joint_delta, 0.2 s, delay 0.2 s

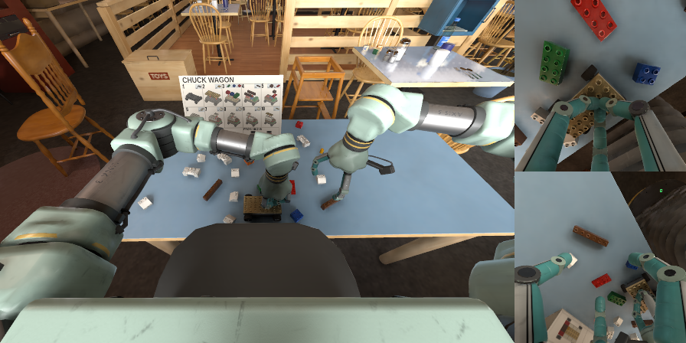R joints 95 52 -94 125 -121 107 104, 400 -231 860, 0 0 -100, -41 91 0, 93, tips 0 -54 146, 47 27 146, -48 27 147. L joints 83 6 -96 108 -131 103 -33, 373 -54 773, 0 -1 -100, -24 -97 1, 0, tips 0 6 142, 6 -5 144, -7 -4 144. Torso joints 258. Base. Head 0 52. Camera 99 -2 1286, 62 0 -79, 0 -100 0

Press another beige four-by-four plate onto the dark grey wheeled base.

R501501501504500501503500t500500501i500500500m500500500 L521500510507517515503519t500513505i509497503m492496503 B500500500 E501500
